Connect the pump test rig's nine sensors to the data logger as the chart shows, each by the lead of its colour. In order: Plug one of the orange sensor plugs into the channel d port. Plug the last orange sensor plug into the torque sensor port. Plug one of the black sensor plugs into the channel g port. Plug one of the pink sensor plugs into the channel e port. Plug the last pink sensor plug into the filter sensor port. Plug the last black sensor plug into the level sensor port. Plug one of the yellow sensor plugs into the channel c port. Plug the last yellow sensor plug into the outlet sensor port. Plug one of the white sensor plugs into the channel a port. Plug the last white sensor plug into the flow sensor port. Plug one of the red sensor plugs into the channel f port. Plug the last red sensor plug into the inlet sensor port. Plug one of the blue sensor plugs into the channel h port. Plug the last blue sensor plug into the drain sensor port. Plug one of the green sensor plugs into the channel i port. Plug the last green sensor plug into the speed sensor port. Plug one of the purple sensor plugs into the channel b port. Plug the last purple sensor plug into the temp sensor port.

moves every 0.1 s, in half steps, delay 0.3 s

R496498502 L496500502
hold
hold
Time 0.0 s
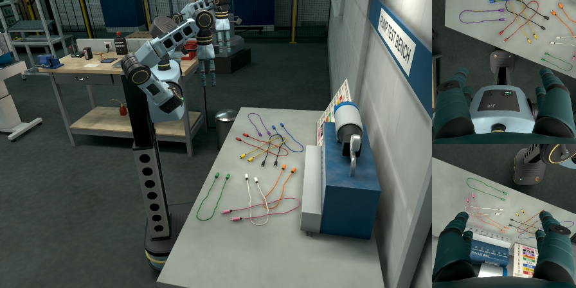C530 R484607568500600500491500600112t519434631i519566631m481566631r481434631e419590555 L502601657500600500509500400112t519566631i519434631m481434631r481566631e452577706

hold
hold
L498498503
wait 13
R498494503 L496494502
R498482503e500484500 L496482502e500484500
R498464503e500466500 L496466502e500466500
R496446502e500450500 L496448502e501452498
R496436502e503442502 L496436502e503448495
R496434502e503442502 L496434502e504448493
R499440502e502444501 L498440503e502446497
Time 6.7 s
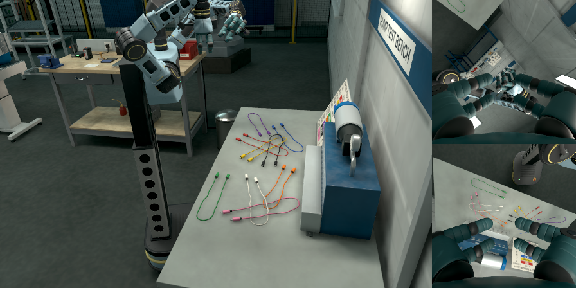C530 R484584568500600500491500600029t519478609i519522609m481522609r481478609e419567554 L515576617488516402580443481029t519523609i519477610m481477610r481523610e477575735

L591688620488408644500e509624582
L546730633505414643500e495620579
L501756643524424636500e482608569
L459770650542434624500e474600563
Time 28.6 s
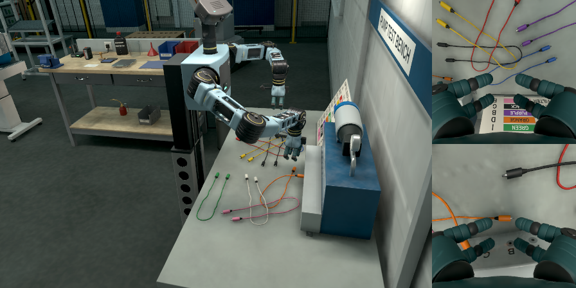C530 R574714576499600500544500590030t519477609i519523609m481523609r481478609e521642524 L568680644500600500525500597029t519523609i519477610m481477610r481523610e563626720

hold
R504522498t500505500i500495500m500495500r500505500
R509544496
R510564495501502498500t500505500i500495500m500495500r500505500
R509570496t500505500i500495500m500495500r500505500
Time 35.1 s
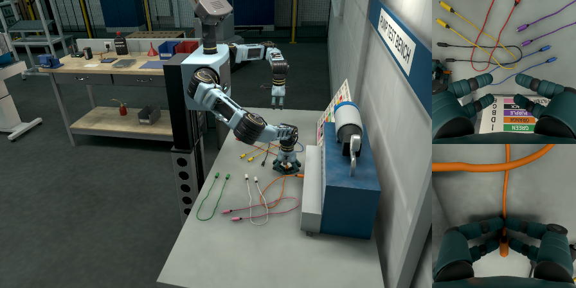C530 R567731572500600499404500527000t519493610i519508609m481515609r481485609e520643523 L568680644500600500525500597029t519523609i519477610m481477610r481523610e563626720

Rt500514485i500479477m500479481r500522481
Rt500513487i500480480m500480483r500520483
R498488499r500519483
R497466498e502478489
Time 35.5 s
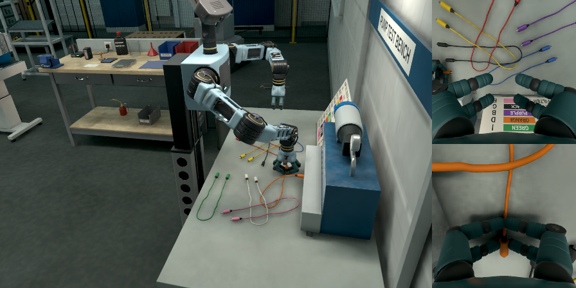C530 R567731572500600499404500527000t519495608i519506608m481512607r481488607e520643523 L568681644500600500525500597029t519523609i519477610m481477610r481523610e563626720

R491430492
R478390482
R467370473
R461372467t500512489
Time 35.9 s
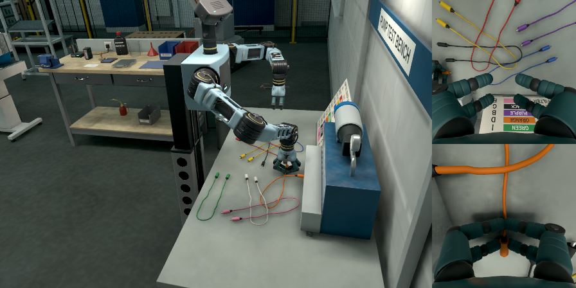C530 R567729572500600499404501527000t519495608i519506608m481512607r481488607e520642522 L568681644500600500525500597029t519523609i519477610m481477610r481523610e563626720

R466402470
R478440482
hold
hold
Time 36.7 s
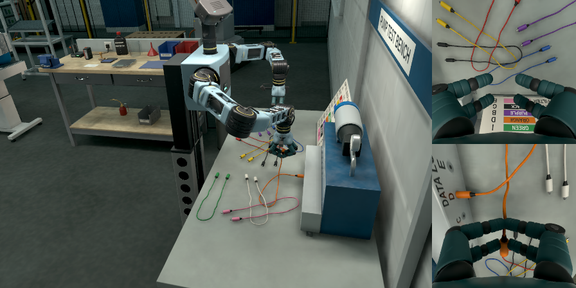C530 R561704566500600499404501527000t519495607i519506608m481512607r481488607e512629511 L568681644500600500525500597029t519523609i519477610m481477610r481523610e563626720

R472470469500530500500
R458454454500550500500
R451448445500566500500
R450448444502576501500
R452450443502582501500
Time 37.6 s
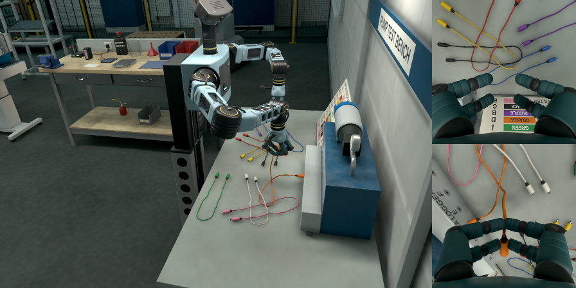C530 R551693554500600500430500571000t519495607i519506608m481512607r481488607e494624502 L568680644500600500525500597029t519523609i519477610m481477610r481523610e563626720

R504486435500584500500
R521496431500584500500
R545508429500582500500
R569514432500578500500
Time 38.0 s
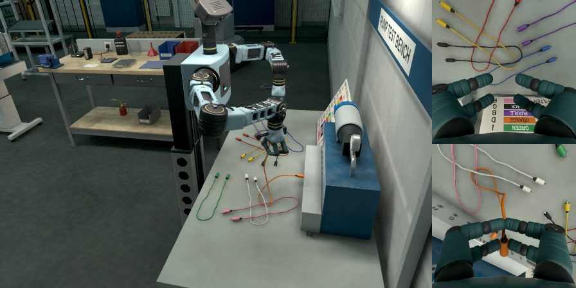C530 R548688544500600500471500596000t519495607i519506608m481512607r481488607e485621500 L568680644500600500525500597029t519523609i519477610m481477610r481523610e563626720

R596522434500556500500
R612524439
R608524453
R588518466
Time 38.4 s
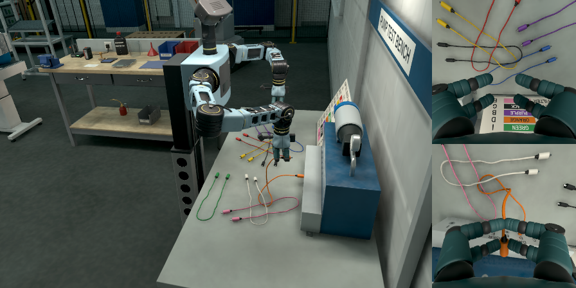C530 R556689532499600501516499599000t519495607i519506608m481512607r481488607e489622501 L568680644500600500525500597029t519523609i519477610m481477610r481523610e563626720

R554510484
hold
hold
hold
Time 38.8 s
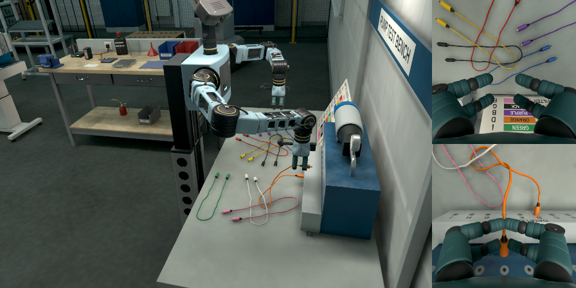C530 R573693524498600501525499597000t519495607i519506608m481512607r481488607e501624505 L568681643500600500525500597029t519523609i519477610m481477610r481523610e563626720

R499498502498500499500
hold
hold
hold
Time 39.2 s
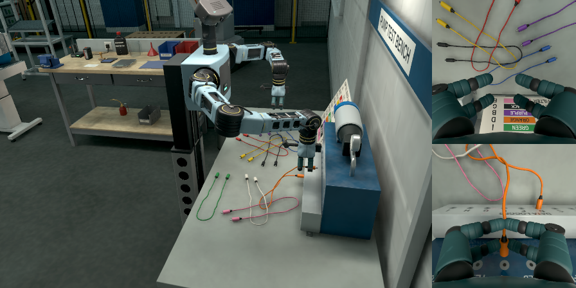C530 R575693524500600501524500597000t519495607i519506608m481512607r481488607e502624505 L568680644500600500525500597029t519523609i519477610m481477610r481523610e563626720

hold
R510498499
R520498498499502497500
R525498497
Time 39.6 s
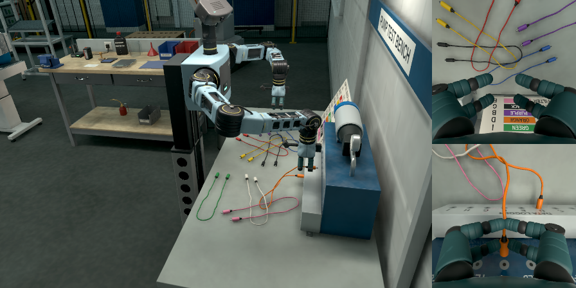C530 R575693524500600500525500597000t519495607i519506608m481512607r481488607e502624505 L568680644500600500525500597029t519523609i519477610m481477610r481523610e563626720

R523498497
R521498496
R519498495
R519498495
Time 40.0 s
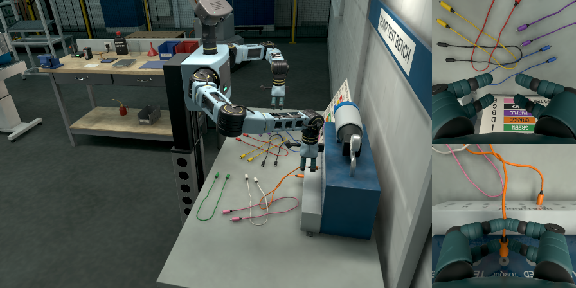C530 R578693523500600500525500597000t519495607i519506608m481512607r481488607e504625506 L568680644500600500525500597029t519523609i519477610m481477610r481523610e563626720

R519498495e522498511
R524498496e525496513
R527498493
hold
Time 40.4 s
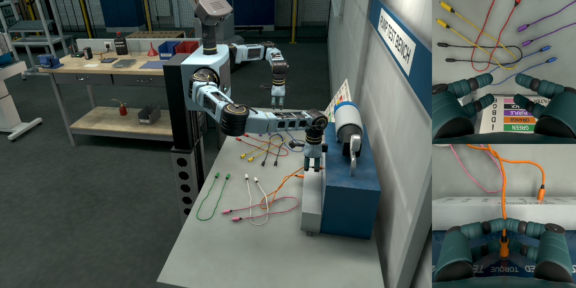C530 R581693523501600500525500597000t519495607i519506608m481512607r481488607e507625508 L567680644500600500525500597029t519523609i519477610m481477610r481523610e563626720

R516500496
R505498499
R496498502
R495498501
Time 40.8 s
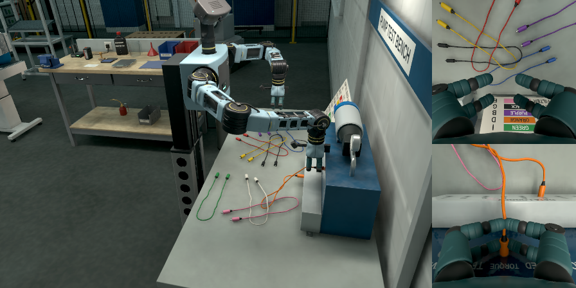C530 R583693522501600500525500597000t519495607i519506608m481512607r481488607e509625509 L567680644500600500525500597029t519523609i519477610m481477610r481523610e563626720

R496498502
hold
hold
hold
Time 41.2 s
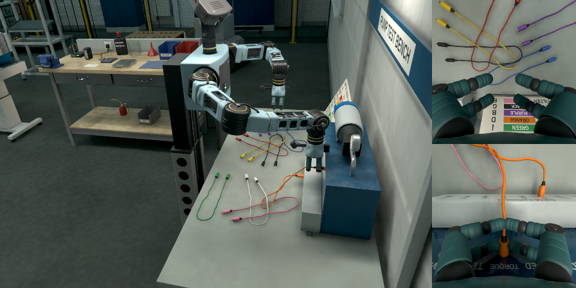C530 R582693522501600500525500597000t519495607i519506608m481512607r481488607e508624508 L568681643500600500525500597029t519523609i519477610m481477610r481523610e563626720

hold
Rt500510492i500484484m500483486r500517486 L505502526
R496494502t500499497i500495493m500493494r500507494 L513506552
R485472505t500487501i500511500m500506500r500494500 L524510584
R468450511500502500500t500485502i500516501m500510502r500489502 L529512604500502500500
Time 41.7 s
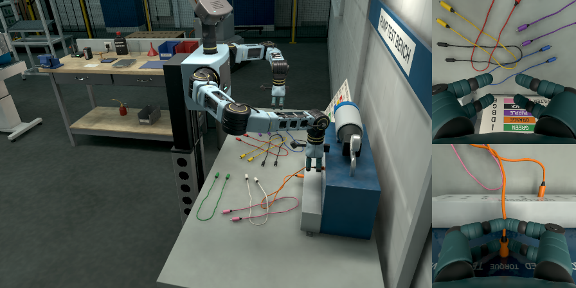C530 R582693522501600500525500597000t519495607i519506608m481512607r481488607e508624508 L568681644500600500525500597029t519523609i519477610m481477610r481523610e562626721

R425440525500506500500t500483503i500518502m500511502r500489502 L528510601
R386452539502514501500t500491502i500511502m500508502r500492502 L521508585501502498500
R363474558501536503500i500504500m500503500r500497500 L512504554
R363494576501556503500
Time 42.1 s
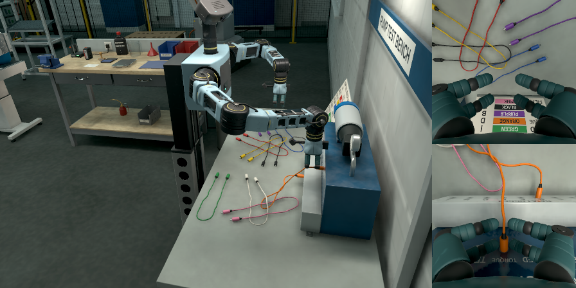C530 R578687524501600500527500596022t519481609i519519609m481519609r481480609e503622506 L572683659499600499526501597029t519523609i519477610m481477610r481523610e552624733

R386512600502574504500t500501500e451496489
R414524616502582504500
R443530627502586504500
R462534629502586504500
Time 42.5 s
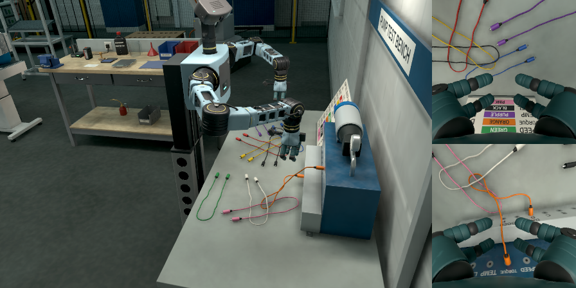C530 R557685534502600499550500586030t519477610i519523609m481522609r481477609e488621501 L574683666500600500526500596029t519523609i519477610m481477610r481523610e547623737

R476536630503586502500
R484538628503586502500
R487540627502586501500
R488540628503586499500e592540548
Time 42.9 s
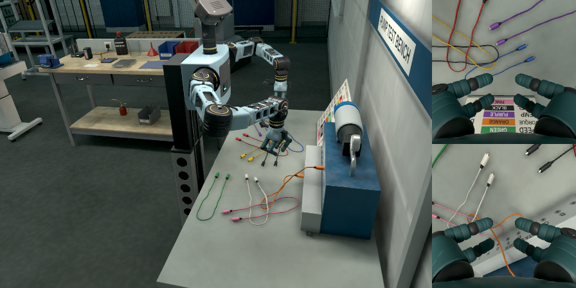C530 R549690555500600499585501553029t519478609i519523609m481522609r481477609e495624503 L574683666500600500526500596029t519523609i519477610m481477610r481523610e547623737

R489544631503584499500
R488552633503584499500
R485572629503576499500
R486588617503566499500
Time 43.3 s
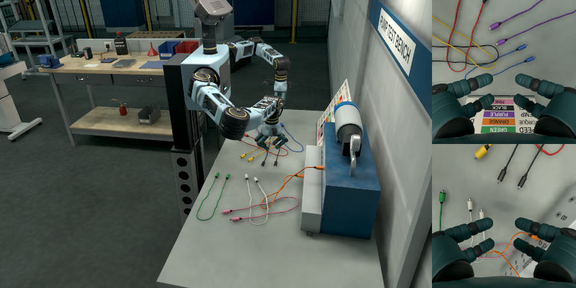C530 R548697575499600500600501507029t519478609i519523609m481522609r481477609e510630510 L574683666500600500526500596029t519523609i519477610m481477610r481523610e547623737

R486594585503544499500
R489584549
R492558521
hold
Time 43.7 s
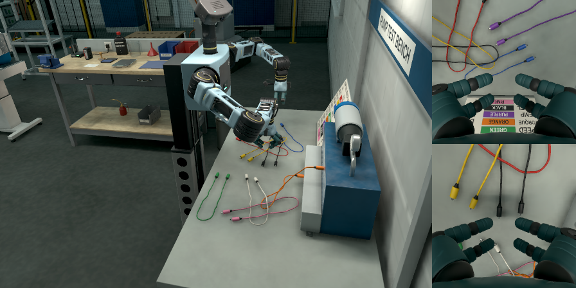C530 R546710595499600500595501468029t519478609i519523609m481522609r481477609e521642523 L574683666500600500526500596029t519523609i519477610m481477610r481523610e547623737

hold
hold
hold
hold
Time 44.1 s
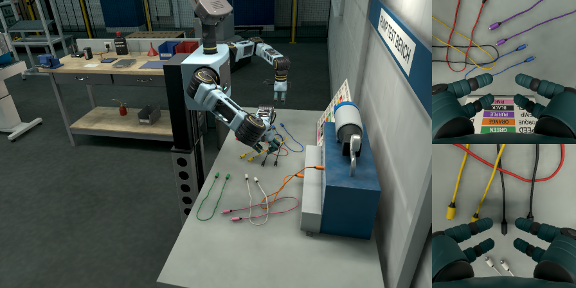C530 R545717597499600501594501465029t519478609i519523609m481522609r481477609e521646526 L574683666500600500526500596029t519523609i519477610m481477610r481523610e547623737

R498500499
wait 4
L498500496
hold
hold
L497498498
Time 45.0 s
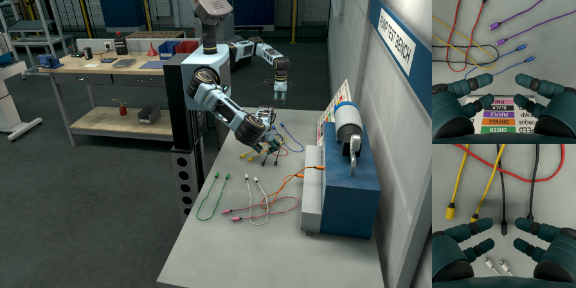C530 R545717597499600501594501465029t519478609i519523609m481522609r481477609e521646526 L574683666500600500526500596029t519523609i519477610m481477610r481523610e547623737

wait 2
R495526497499500497500t500502498i500498499m500498499r500502499
R494554494499498497500t500507496i500491495m500491495r500509495e496514507
R494572494499498497500t500502499i500497499m500497499r500503499
R496570495t500506497i500490495m500490495r500510495
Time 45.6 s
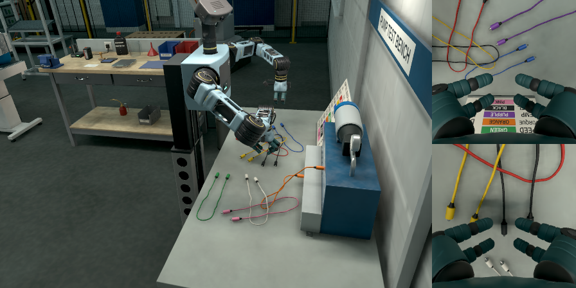C530 R545717597499600501594501465029t519478609i519523609m481522609r481477609e521647526 L574683665500600500526500596029t519523609i519477610m481477610r481523610e548623737

R497554498t500500501i500499501m500499501r500501501
R496538500t500499502i500502503m500502503r500498503
Rm500505504
R498508499
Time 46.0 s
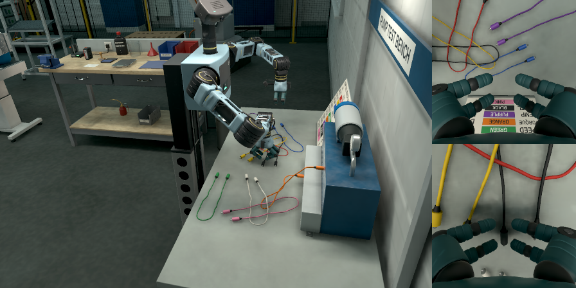C530 R545728597500600501594500466016t519483607i519515605m481515606r481485605e520650528 L574683665500600500526500596029t519523609i519477610m481477610r481523610e548623737

hold
R498502499
Rm500502501
Rr500498501
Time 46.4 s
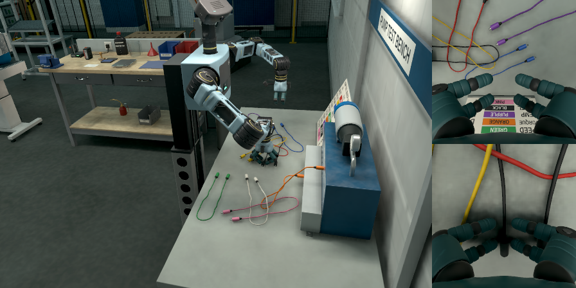C530 R545731597501600501594500466021t519482609i519518609m481518608r481482608e519651528 L574683665500600500526500596029t519523609i519477610m481477610r481523610e548623737

Rt500504501i500496501m500496501r500504501
hold
Rt500505501i500495501
Rt500505500i500495500m500495500r500504500
Rt500505500i500495500m500500501r500500501
Rt500505500i500495500m500501500
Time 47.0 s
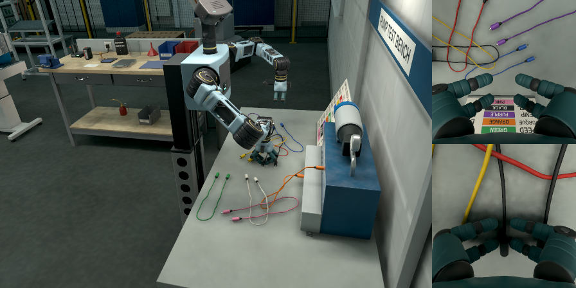C530 R545731597501600501594500466013t519486609i519515609m481515609r481485609e519651528 L574683665500600500526500596029t519523609i519477610m481477610r481523610e548623737

Rt500505500i500495500
Rt500505500i500495500
Rt500505500i500495500
Rt500503500i500497500
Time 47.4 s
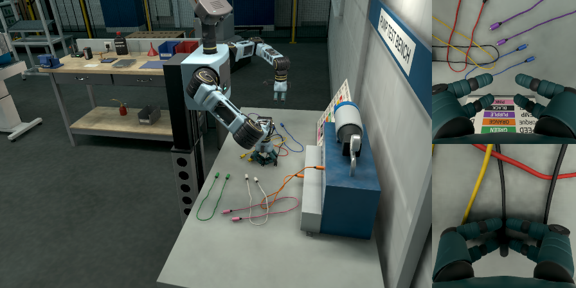C530 R545731597501600501594500466003t519491609i519510609m481514609r481486609e519651528 L574683665500600500526500596029t519523609i519477610m481477610r481523610e548623737

Rt500505496i500491494m500491495r500509495
Rt500510490i500484485m500483487r500517487
Rt500514486i500479478m500478481r500521480
Rm500480482r500520481
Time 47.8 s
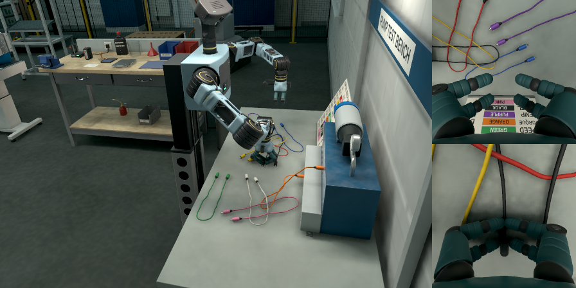C530 R545731597501600501594500466000t519494610i519508610m481514608r481486609e519651528 L574683665500600500526500596029t519523609i519477610m481477610r481523610e548623737

R497488498t500512489i500481481m500481483r500519483
R497466498t500512489
R495430490
R490392473e495448457
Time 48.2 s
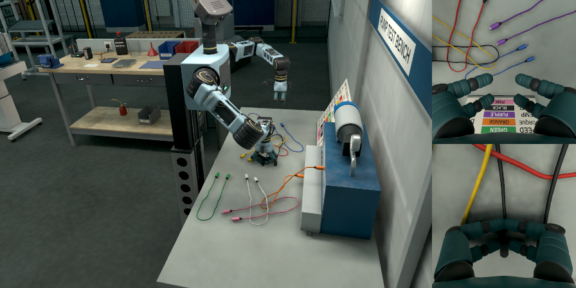C530 R545731597501600501594500466000t519495607i519506608m481512607r481488608e519651528 L574683665500600500526500596029t519523609i519477610m481477610r481523610e548623737

R486372461e488436446
R484372453e481434446
R484400460
R489440472
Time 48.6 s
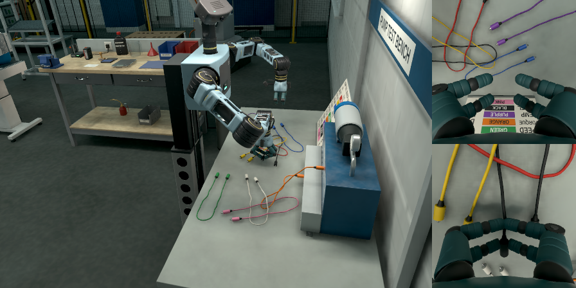C530 R544717594501600501594499466000t519495607i519506608m481512607r481488608e518645522 L574683665500600500526500596029t519523609i519477610m481477610r481523610e548623737

hold
hold
hold
hold
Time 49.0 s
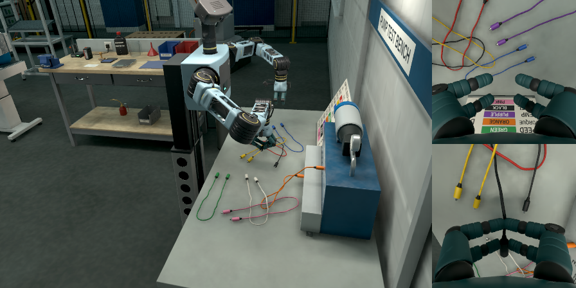C530 R542704588501600501594499466000t519495607i519506608m481512607r481488608e515638517 L574683665500600500526500596029t519523609i519477610m481477610r481523610e548623737

hold
hold
R494482475500486500500
R490466447500470500500
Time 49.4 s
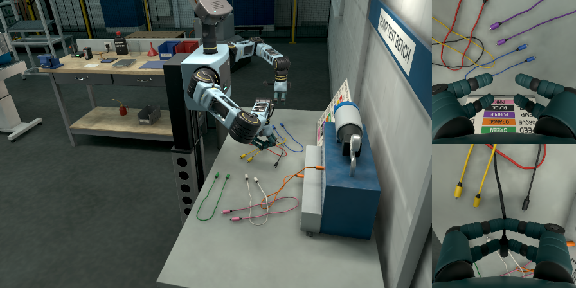C530 R542704588501600501594500466000t519495607i519506608m481512607r481488608e516638517 L574683665500600500526500596029t519523609i519477610m481477610r481523610e548623737

R489446414500446500500
R487438394500430500500
R484438383497418501500
R481446381497414501500
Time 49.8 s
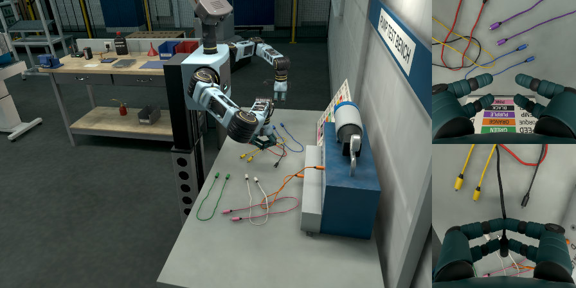C530 R541701584501600501597500475000t519495607i519506608m481512607r481488608e513636514 L574683665500600500526500596029t519523609i519477610m481477610r481523610e548623737

R478462382497412501500i500482482
R475480382499410502500
R476502381499410502500
R481522381497410501500
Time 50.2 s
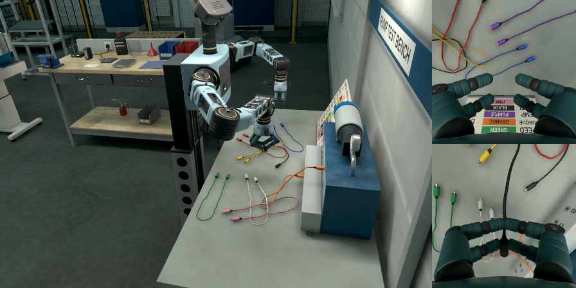C530 R539691563501600501597499526000t519495607i519506608m481512607r481488608e492625502 L574683665500600500526500596029t519523609i519477610m481477610r481523610e547623737

R488546383497412501500
R496566386497412501500
R513586389497412501500
R533600391498416499500
